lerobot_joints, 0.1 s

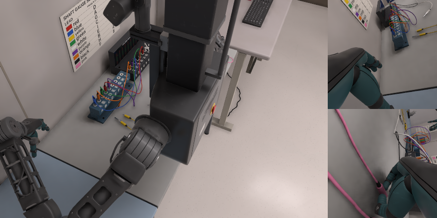R joints -6 59 36 36 96 -102 -165, 294 -743 1, 61 2 -80, -2 100 1, 2, tips 17 34 106, 18 58 108, 6 44 74, -10 40 66. L joints 26 60 -9 117 95 -89 -33, 444 287 226, 0 0 -100, -34 94 0, 96, tips 15 12 123, 21 -106 124, 4 -106 125, -13 -107 122. Torso joints 381. Base. Camera -211 666 1148, 26 -60 -76, -90 -43 3
{"right_j1.pos": -5.8, "right_j2.pos": 59.1, "right_j3.pos": 36.1, "right_j4.pos": 36.1, "right_j5.pos": 95.8, "right_j6.pos": -102.4, "right_j7.pos": -164.6, "right_grip.pos": 2, "right_thumb_x.pos": 17.3, "right_thumb_y.pos": 33.9, "right_thumb_z.pos": 106.3, "right_index_x.pos": 18.3, "right_index_y.pos": 58.5, "right_index_z.pos": 107.8, "right_middle_x.pos": 6.0, "right_middle_y.pos": 43.6, "right_middle_z.pos": 74.2, "right_ring_x.pos": -9.9, "right_ring_y.pos": 40.4, "right_ring_z.pos": 66.2, "left_j1.pos": 26.2, "left_j2.pos": 60.0, "left_j3.pos": -8.8, "left_j4.pos": 116.5, "left_j5.pos": 94.6, "left_j6.pos": -88.6, "left_j7.pos": -33.0, "left_grip.pos": 100, "left_thumb_x.pos": 15.1, "left_thumb_y.pos": 12.0, "left_thumb_z.pos": 123.1, "left_index_x.pos": 21.1, "left_index_y.pos": -105.7, "left_index_z.pos": 124.2, "left_middle_x.pos": 4.0, "left_middle_y.pos": -106.2, "left_middle_z.pos": 125.3, "left_ring_x.pos": -12.5, "left_ring_y.pos": -106.9, "left_ring_z.pos": 121.5, "t1.pos": 381.1, "forward.pos": 0.0, "left.pos": 0.0, "turn_left.pos": 0.0}

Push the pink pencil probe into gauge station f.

{"right_j1.pos": -5.8, "right_j2.pos": 59.0, "right_j3.pos": 36.0, "right_j4.pos": 36.0, "right_j5.pos": 95.8, "right_j6.pos": -102.4, "right_j7.pos": -164.6, "right_grip.pos": 0, "right_thumb_x.pos": 18.3, "right_thumb_y.pos": 38.9, "right_thumb_z.pos": 103.3, "right_index_x.pos": 19.3, "right_index_y.pos": 52.5, "right_index_z.pos": 104.8, "right_middle_x.pos": 6.0, "right_middle_y.pos": 43.6, "right_middle_z.pos": 72.2, "right_ring_x.pos": -9.9, "right_ring_y.pos": 40.4, "right_ring_z.pos": 64.2, "left_j1.pos": 26.2, "left_j2.pos": 60.0, "left_j3.pos": -8.8, "left_j4.pos": 116.5, "left_j5.pos": 94.6, "left_j6.pos": -88.7, "left_j7.pos": -33.0, "left_grip.pos": 100, "left_thumb_x.pos": 15.0, "left_thumb_y.pos": 12.0, "left_thumb_z.pos": 123.1, "left_index_x.pos": 21.1, "left_index_y.pos": -105.6, "left_index_z.pos": 124.2, "left_middle_x.pos": 4.0, "left_middle_y.pos": -106.2, "left_middle_z.pos": 125.3, "left_ring_x.pos": -12.6, "left_ring_y.pos": -106.9, "left_ring_z.pos": 121.5, "t1.pos": 381.0, "forward.pos": -0.3, "left.pos": 0.0, "turn_left.pos": 0.0}
